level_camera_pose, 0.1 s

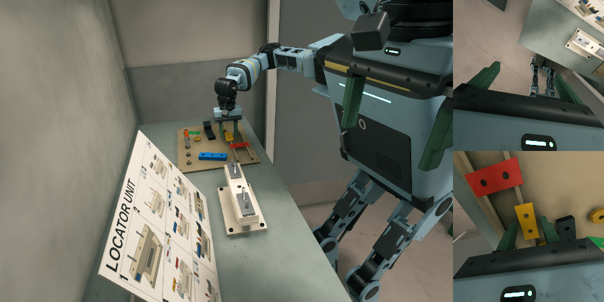R -19 522 1017, 0 100 1, -99 0 -14, 48. L 194 168 300, 0 100 0, -36 0 93, 110. Base. Camera 1407, -3 51 86, 100 5 0
R495631504500600501401500486048 L548542325500600500464500593110 B500500500

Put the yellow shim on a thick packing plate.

R495631504500600501401500486008
